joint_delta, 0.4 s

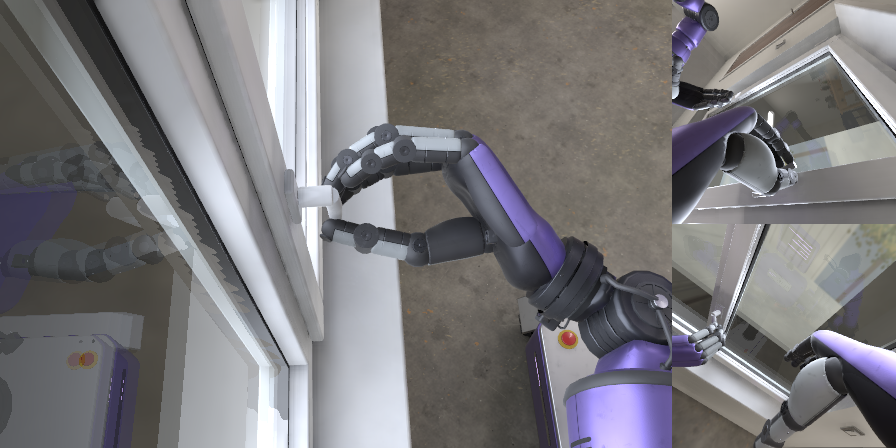R joints 114 48 -54 116 -90 116 -116, 576 -326 1427, 0 -1 -100, 100 0 0, 168, tips 26 -18 216, 37 182 218, 7 183 219, -22 184 213, -49 181 180. L joints 81 30 -96 127 -29 -65 27, 765 -32 1174, 100 2 -3, -3 94 -35, 12, tips 25 -56 219, 36 -93 216, 7 -96 216, -22 -100 211, -48 -101 191. Torso joints 455. Camera 731 325 1842, 5 -45 -89, -100 2 -7

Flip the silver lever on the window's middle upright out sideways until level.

R498503501501501498499500 L421439551448358473632488t504465489i500505498m500501500r500500500l500500500 T501
